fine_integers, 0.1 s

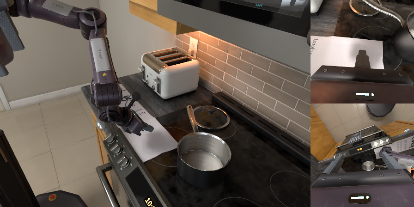R 440 -171 492, 12 7 -99, -50 87 0, 110. L 590 184 66, 51 52 -68, 72 -70 0, 0. Camera 798 -470 646, -23 80 -56, 96 27 0
43951,-17140,49170,-7787,29022,593,11000,58953,18443,6641,-24217,-10211,-10552,0

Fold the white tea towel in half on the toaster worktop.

43942,-17122,49168,-7787,29023,591,11000,59435,17952,6160,-24318,-10265,-10432,1700
